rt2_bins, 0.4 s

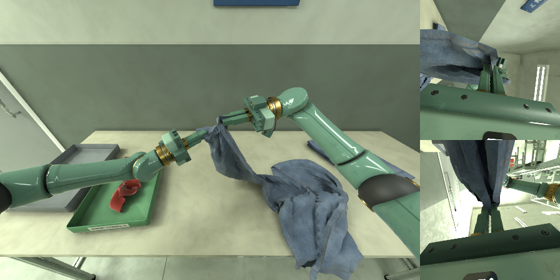R 514 -46 1192, -17 97 -18, -97 -20 -17, 6. L 534 23 1128, 46 -86 25, -12 22 97, 3. Base. Head 0 37. Camera 151 0 1395, 80 0 -60, 0 -100 0

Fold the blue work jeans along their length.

0 128 128 128 129 128 128 205 128 125 130 128 128 128 250 128 128 128 128 128
